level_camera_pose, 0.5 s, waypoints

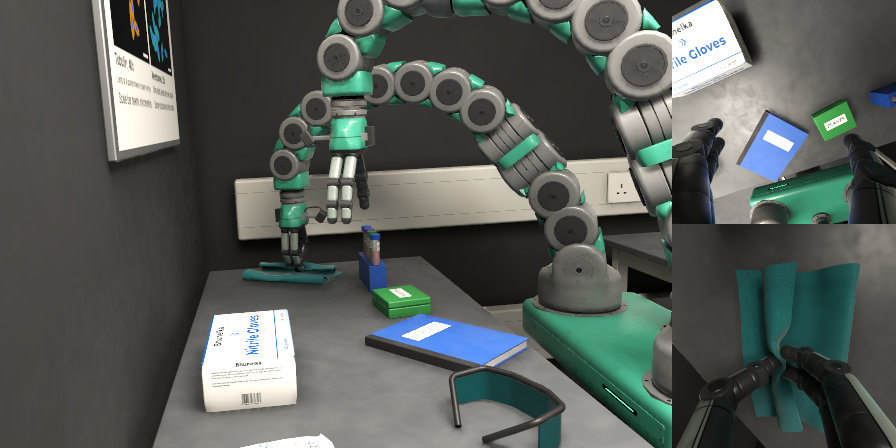R -106 333 1448, 1 100 4, -35 4 -93, 0, tips 0 -14 145, 12 4 146, -12 3 147. L 21 145 1030, 0 100 0, 30 0 95, 126, tips 0 75 145, 12 -74 147, -12 -74 147. Camera 365, -1 16 99, 100 5 0
R474583612501600504465504407000t500500500i500500500m500500500 L505536508500600500530500595126t500500500i500500500m500500500

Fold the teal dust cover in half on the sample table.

R473583612501600504465504407043t500484501i500526500m500527500
